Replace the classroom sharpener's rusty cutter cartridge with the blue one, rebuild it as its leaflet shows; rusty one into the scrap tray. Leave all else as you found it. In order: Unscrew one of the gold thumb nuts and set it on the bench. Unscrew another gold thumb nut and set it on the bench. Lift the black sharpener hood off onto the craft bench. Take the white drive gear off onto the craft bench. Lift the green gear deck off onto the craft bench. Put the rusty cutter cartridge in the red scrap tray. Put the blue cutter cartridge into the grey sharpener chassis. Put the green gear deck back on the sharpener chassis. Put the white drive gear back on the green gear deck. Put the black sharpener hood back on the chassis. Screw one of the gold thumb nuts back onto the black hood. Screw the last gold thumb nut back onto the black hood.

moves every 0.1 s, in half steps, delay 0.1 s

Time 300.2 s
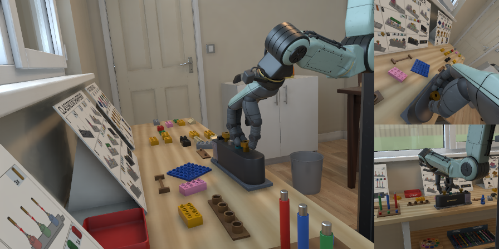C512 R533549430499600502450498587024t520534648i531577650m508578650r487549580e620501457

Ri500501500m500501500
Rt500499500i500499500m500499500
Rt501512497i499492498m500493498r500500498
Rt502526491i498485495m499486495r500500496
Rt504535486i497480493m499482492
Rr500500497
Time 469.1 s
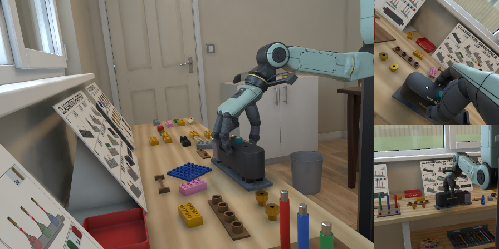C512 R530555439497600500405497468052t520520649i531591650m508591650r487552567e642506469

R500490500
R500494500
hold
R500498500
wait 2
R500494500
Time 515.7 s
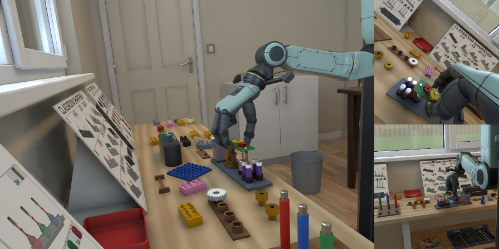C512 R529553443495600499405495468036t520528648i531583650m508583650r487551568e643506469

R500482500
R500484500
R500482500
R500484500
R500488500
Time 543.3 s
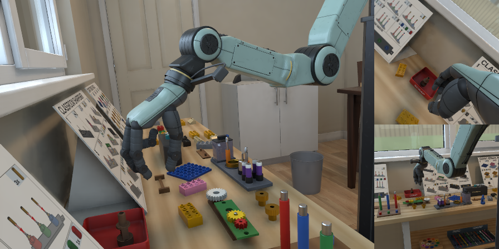C512 R482545388496600499409496459032t520531649i531582650m508582650r487549580e582505441

R560492562500504497500
R558494563500504497500
R547496569
R535498577503502497500
R528502584
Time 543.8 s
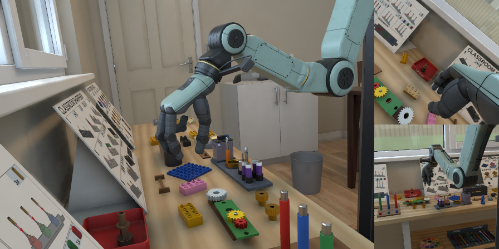C512 R497543406496600499408496462032t520531649i531582650m508582650r487549580e597515452

R525502584501502499500
R527502583
R528502584501504499500
R528502584
R527500583
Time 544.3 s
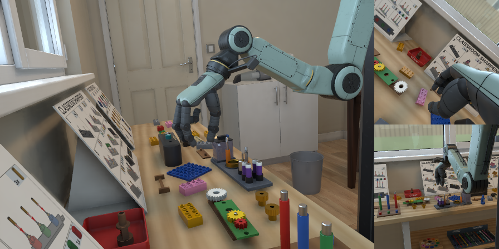C512 R505543429497600500407497464032t520531649i531582650m508582650r487549580e607520461

R527500583501502499500
R525500581
R525500581501502499500
R527500583501504499500
R528500584
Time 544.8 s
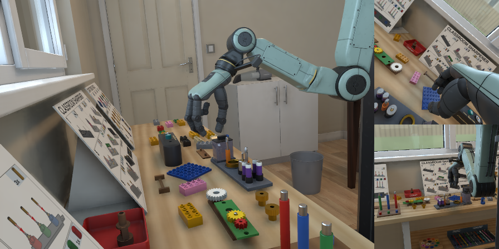C512 R512543451497600500406497466032t520531649i531582650m508582650r487549580e616522467

R527502583500502500500
R527502583500502500500
R528504581501502499500
R526506573501502499500
R521510563501502499500
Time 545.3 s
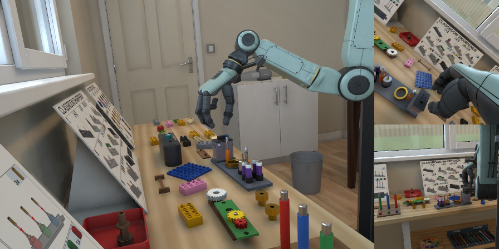C512 R520544474497600499405497467032t520531649i531582650m508582650r487549580e623523470

R522514554
R522516549
R522516546
R520516547
R518518541
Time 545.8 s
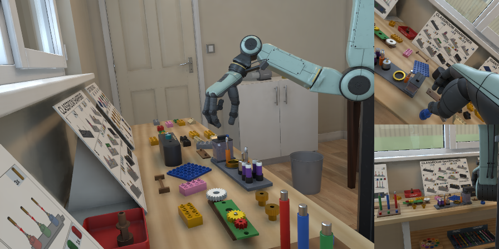C512 R526548488497600500405497468032t520531649i531582650m508582650r487549580e626523471

R514520534
R509522521
R504526507
R500528500
R499528499
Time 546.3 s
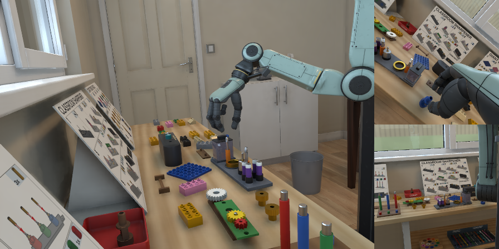C512 R529554494497600500405497468032t520531649i531582650m508582650r487549580e628523470

R500528500
R500528500
R500522500
R500516500
R500510500
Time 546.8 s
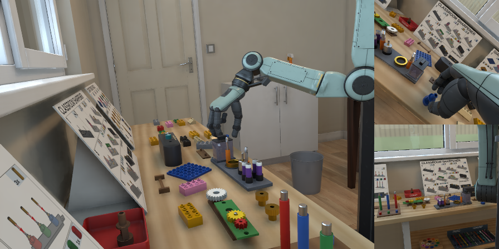C512 R529561494497600500405498468032t520531649i531582650m508582650r487549580e630523469

hold
hold
Rt500502500i500497500m500499500
Rt500506500i500494500m500496500
Ri500493500m500495500
Rt500505500i500493500m500495500
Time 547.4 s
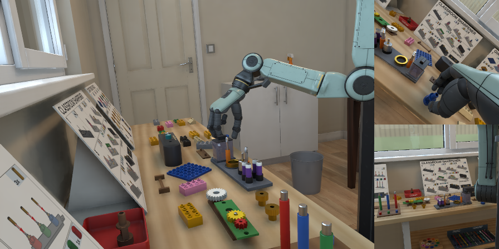C512 R529562494497600500405497468027t520533649i531579650m508580650r487549580e631523469

Rt500505500i500493500m500495500
Rt500505500i500493500m500495500
Rt500505500i500493499m500495500
Rt499505500i500493499m500495500
Rt499505500i500494500m500495500
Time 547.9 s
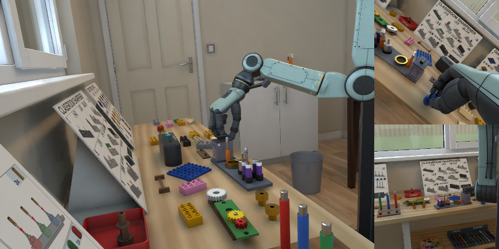C512 R529562494497600500405497468009t520541649i531567650m508572650r487549580e631523469

Rt500500499i499500500m500495500
Rt501505498i499499499m500498499r500500499
Rt501510497i499497498m500497498r500500497
Rr500500496
Ri499496499r500500496
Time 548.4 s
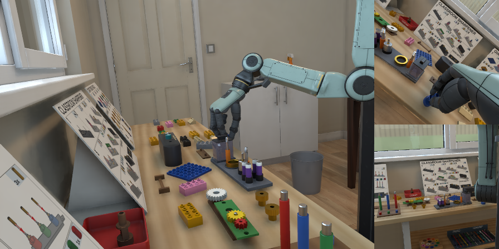C512 R529562494497600500405497468004t520543649i531565650m508569650r487549579e631523469

Rr500500497
Rm499496498r500500497
Ri499495498r500500497
Rr500501497
Rt501509497m500496498r500501497
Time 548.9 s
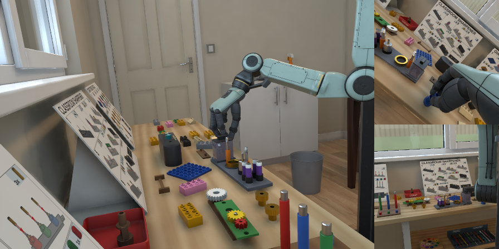C512 R529562494497600500405497468003t519544649i531564650m508569650r487549573e631523469

Rr500501497
Rm500495498r500501497
hold
Rr500501498
Rt501509497
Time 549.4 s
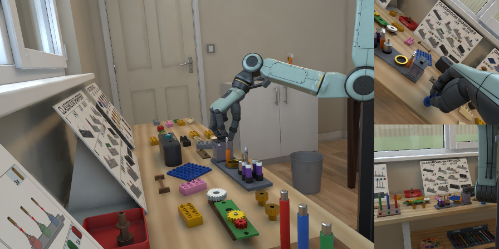C512 R529562494497600500405497468003t519544648i531564650m508569650r487551568e631523469

Rt501510497
hold
Ri499495498
Rm500494497
hold
hold
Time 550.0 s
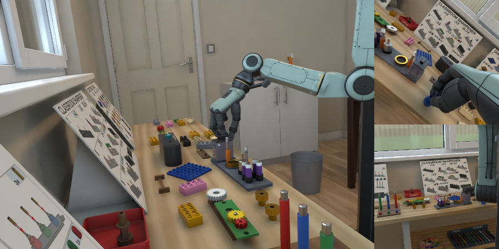C512 R529562494497600500405497468002t519545648i531563650m508569650r487551567e631523469

R500494500
R500490500
R500484500
R500480500
R501476496
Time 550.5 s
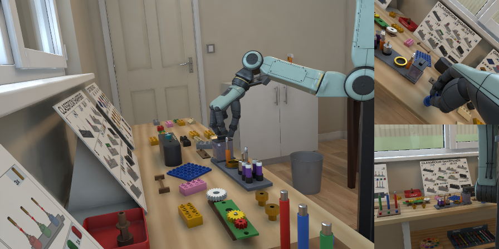C512 R529559494497600500405497468002t519545648i531563650m508569650r487551567e630523469

R503470489
R506464477
R509460469
R511460465
R511464462
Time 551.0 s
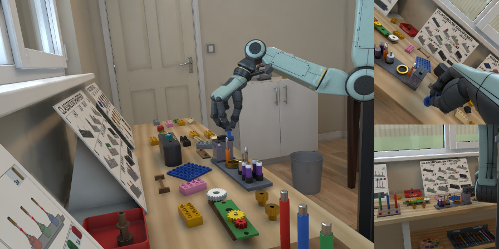C512 R531550489497600500405497468002t519545648i531563650m508569650r487551567e631523469

R515476449
R521490435
R523496428
R523496428
R523498428
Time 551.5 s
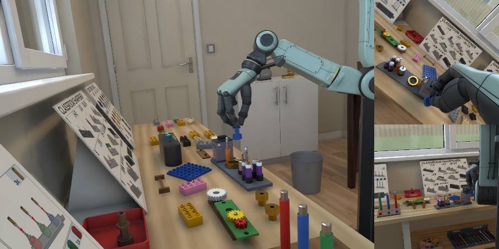C512 R535545473497600501405498468002t519545648i531563650m508569650r487551567e637523466

R517500431
R504500441
R488500453
R472504466
R464504474
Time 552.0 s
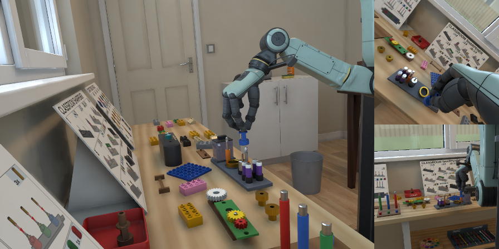C512 R536545457497600501405498468002t519545648i531563650m508569650r487551567e642523467

R461504474
R464506474
R478514485
R492522494
R499526499
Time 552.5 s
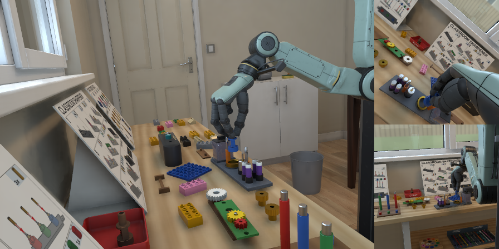C512 R527548451498600500405498468002t519545648i531563650m508569650r487551567e634523468

R501526501
R501520501
R500514500
R500508500
Rt500510497
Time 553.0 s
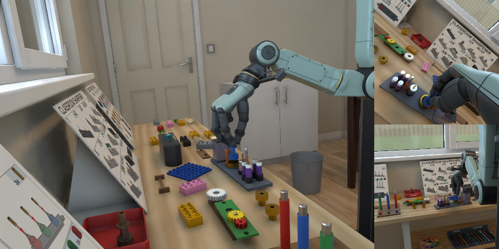C512 R527554451497600500405498468002t519545648i531563650m508569650r487551567e636523468

hold
hold
hold
R500502497500500503500t500506498i499498499m500496498r499501500
R500504497499500504500
R501504499499500504500m500495498
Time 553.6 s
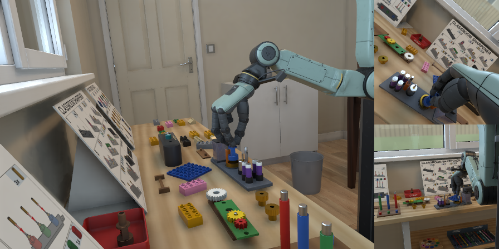C512 R527554451496600500405497468002t519544648i531563650m508569650r486551567e637523468

R500504500
R500504500500500503500
hold
hold
hold
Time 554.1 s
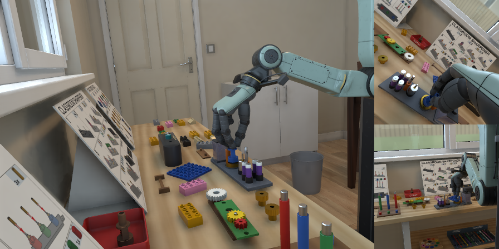C512 R527555451494600499405494468003t519544648i531564649m508569650r486552567e639523468

R500502500
hold
R500504500
R500504500
R501504499
R501504499
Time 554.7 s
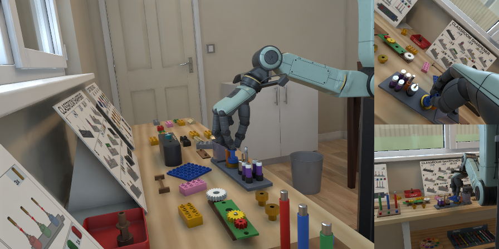C512 R527556451494600499405494468003t519544648i531564649m508569650r486552567e640523468

R500504500
R500504500
hold
hold
hold
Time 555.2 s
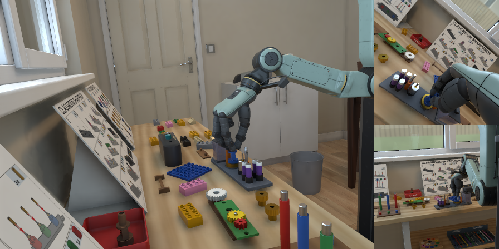C512 R527557451494600499405494468003t519544648i531564649m508569650r486552567e640523468

R500502500
R500504500
R500506500
R500506500
R500506500
R501506501
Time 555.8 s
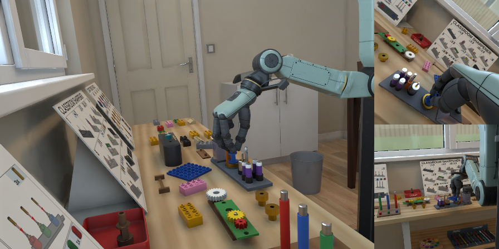C512 R527558451494600499405494468003t519544648i531564649m508569650r486552567e640523468

R501506501
R500506500
R500508500
R500508500t500508498i499497499m500494497
Rt500510498i499496499
Rt500510497
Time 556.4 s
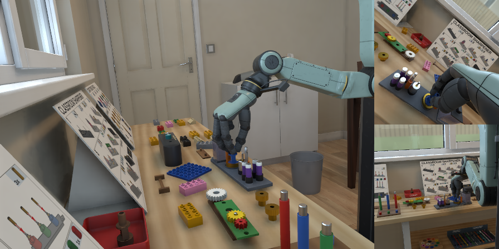C512 R527559451493600499405493468002t519544648i530563649m508568649r486552567e641523468

Rm499494497
hold
Rt500507498i499497499m500495498
R499504501t500502500i500499500m500499500
R499502501t500499500i500501500m501500500
Rm500501500
R500502500i500501500m500501500
Rt500499500i500502500m500502500
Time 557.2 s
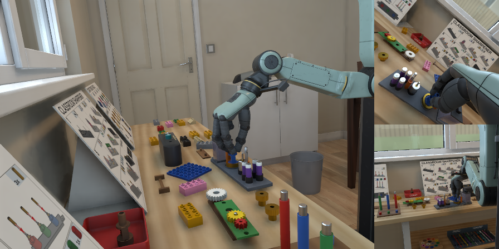C512 R527559451494600499405494468005t519543649i531564650m508570649r486552567e640523468

Rt500497500i500504500m500503500
Rt500493500i500510500m500508500r500498504
Rt500491500i500515500m500510500r501497507
Rt501492500m500508500r501497508
Rr500499507
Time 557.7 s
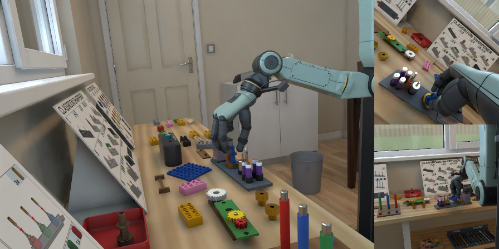C512 R527559451494600499405494468025t519535649i531577650m508580649r486549573e641523468

Rm500500501r500500505
R500496500r500500503
R500492500m500499500r500500502
R500486500
R500484500
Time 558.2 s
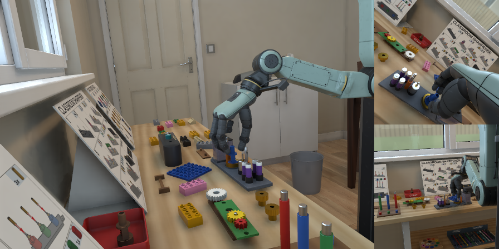C512 R527558451494600499405494468030t520531649i531581650m508581650r486549579e640523468

R500482500
R500480500
R500478500499500499500
R499474501500500497500
R499468501501500496500
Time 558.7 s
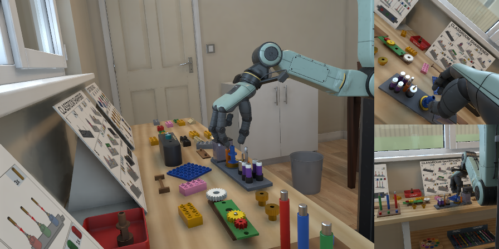C512 R527553451494600499405494468030t520531649i531581650m508581650r486549580e639523468

R499466501501500496500
R499472501501500496500
R499480501
R500488500
hold
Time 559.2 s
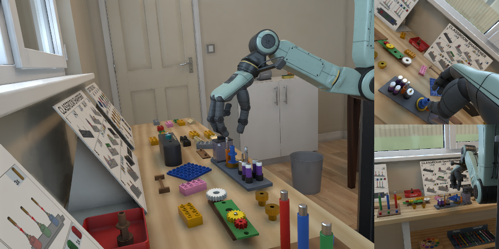C512 R527545451497600500405497468030t520531649i531581650m508581650r486549580e633523467

hold
hold
R496500482t500496500i500504500m500504500
R494502462500502500500t500493500i500507500m500508500
R491500439t500490500i500510500m500510500
R489500425499504501500
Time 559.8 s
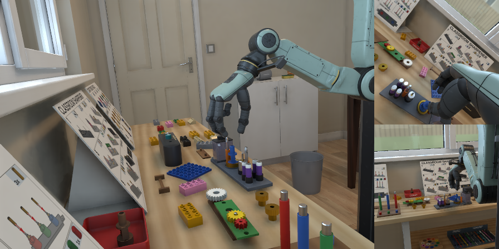C512 R526545447497600500405497469038t520528649i531585650m508585650r486549580e632523467

R489500419499504501500
R490502418499504501500
R489502416499504501500
R489502416499504501500
R487500418499504501500
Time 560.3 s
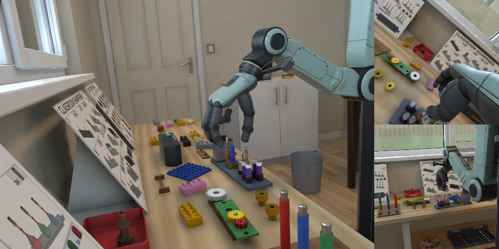C512 R523546425496600500404497473052t520521649i531592650m508592650r486549580e626523465

R487502418499504501500
R489502416499504501500
R487502418
R489508425499502501500
R491516433
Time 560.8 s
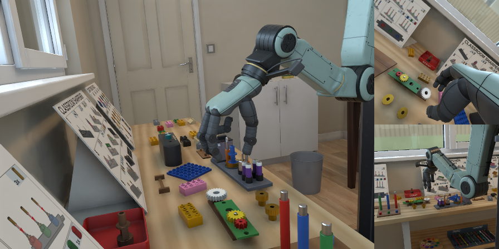C512 R519546402496600500403496476052t520521649i531592650m508592650r486549580e616521456

R491520439
R491522439
R491524439
R491524442
R493524446
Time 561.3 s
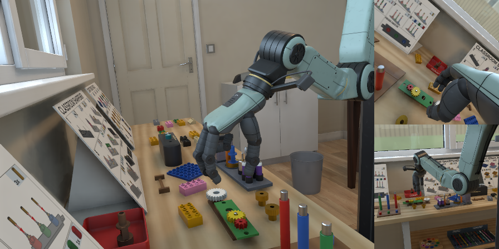C512 R516552385496600500403496477052t520521649i531592650m508592650r486549580e610519448

R495526457
R496530476
R499532493
R501532501
R501532501
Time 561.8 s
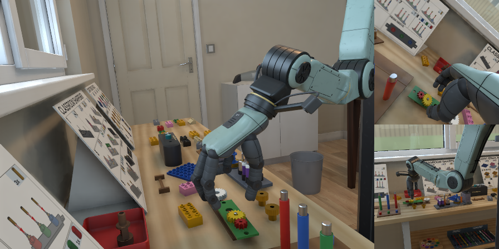C512 R515560375495600500403496477052t520521649i531592650m508592650r486549580e608517444

R501530501
R500526500
R500520500
R501514501
R501512501
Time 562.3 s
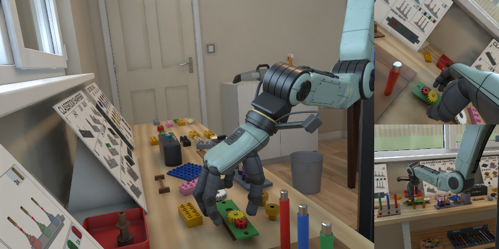C512 R515567375495600500403495477052t520521649i531592650m508592650r486549580e608517445

R500510500
hold
hold
hold
Rt500505500i500497500m500497500
R500500500t500506500i500496500m500495500
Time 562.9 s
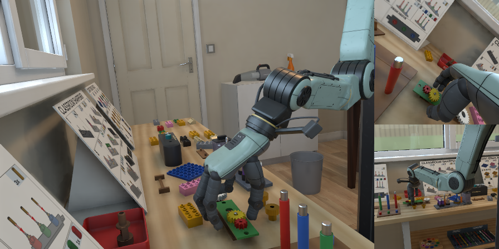C512 R515569375495600500403495477052t520521649i531592650m508592650r486549580e609517445

R500502500i500496500m500495500
Rt500504500i500496500m500495500
Rt500504500i500496500m500496500
Ri500496500m500497500
Rt500501499i500501500m500499499
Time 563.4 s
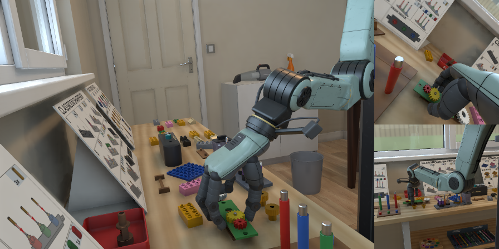C512 R515570375495600500403495477038t520528649i531585650m508585650r486549580e609517445

Rt500505499i500499500m500498499r500500497
Rt500506499r500500496
Rt500507499i500497499m500496499
Rm500495499r500500497
Rr500500497
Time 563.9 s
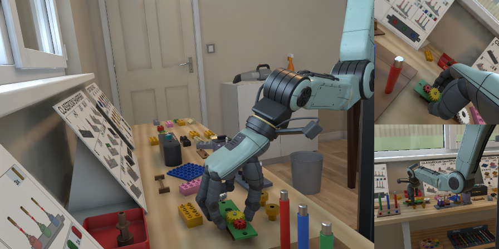C512 R515570375495600500403495477036t520529648i531585649m508584649r486549576e609517445

Rr500500497
Rr500501497
hold
Rr500501497
hold
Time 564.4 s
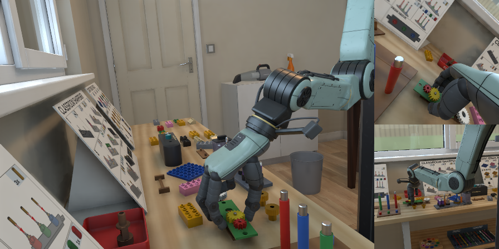C512 R515570375495600500403495477036t520529648i531584649m508584650r486550571e609517445

Rr500501497
hold
hold
hold
R500496500
R500494500
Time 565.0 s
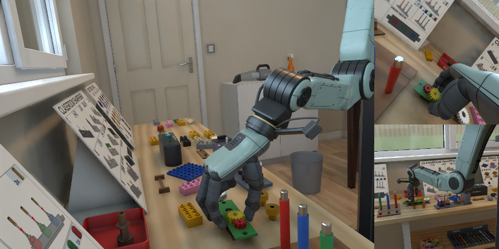C512 R515570375495600500403495477036t520529648i531584649m508584650r486551568e609517445

R500494500
R500494500
R500494500
R500494500
R500496500
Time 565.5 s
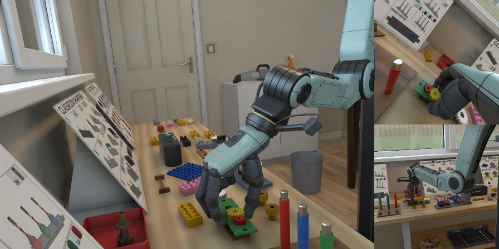C512 R515568375495600500403495477036t520529648i531584649m508584650r486551568e609517445

hold
hold
R500494503
R501486507
R503478509
R501472510
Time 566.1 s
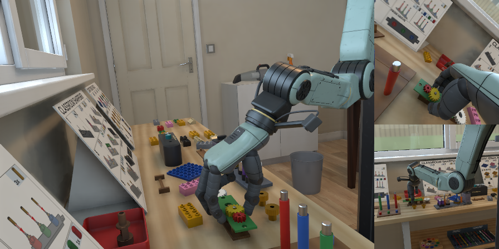C512 R515566376495600500403495477036t520529648i531584649m508584650r486551568e609518445

R500472511
R501472513
R503470511
R501470513
R503474517500498500500
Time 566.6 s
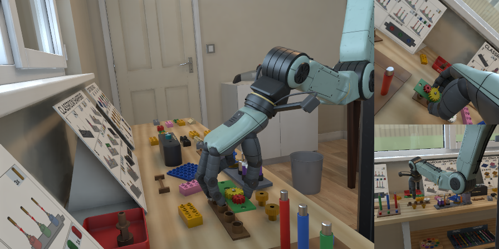C512 R516559379495600500403495477036t520529648i531584649m508584650r486551568e609518446

R504478524
R506480533500496500500
R508482543500496500500
R509484544501494499500
R509486544501494499500
